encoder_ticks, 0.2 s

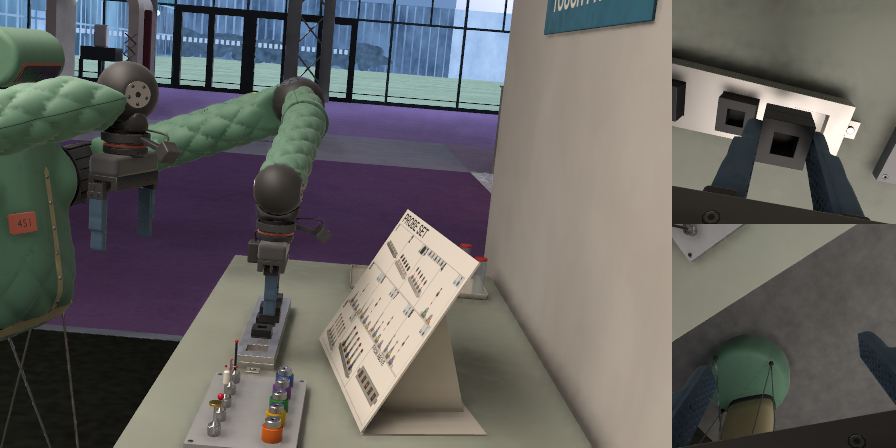R joints 116 69 -90 120 -70 105 -127, 599 -375 1095, 0 0 -100, 0 -100 0, 110. L joints 115 18 -111 101 111 -75 94, 719 -83 936, -1 1 -100, 32 -95 -1, 35. Torso joints 514. Base. Camera 1300 -1466 1375, -32 93 -19, 94 34 8
3365,2833,1021,3411,1249,3248,608,110,3355,2255,788,3192,3316,1198,3116,35,514,0,0,2048

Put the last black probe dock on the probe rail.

3365,2832,1021,3411,1250,3248,610,110,3338,2223,786,3182,3299,1216,3133,0,513,0,0,2048
